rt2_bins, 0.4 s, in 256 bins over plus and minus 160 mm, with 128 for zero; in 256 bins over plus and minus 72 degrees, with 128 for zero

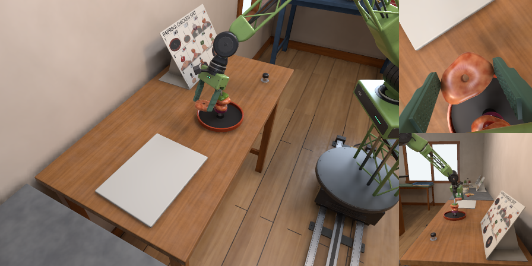R 974 240 142, 35 30 -89, 65 -76 0, 72. Base. Camera 967 1106 815, 2 -72 -69, -100 -2 -1

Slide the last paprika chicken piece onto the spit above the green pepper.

0 97 90 167 128 128 131 85 128 128 128
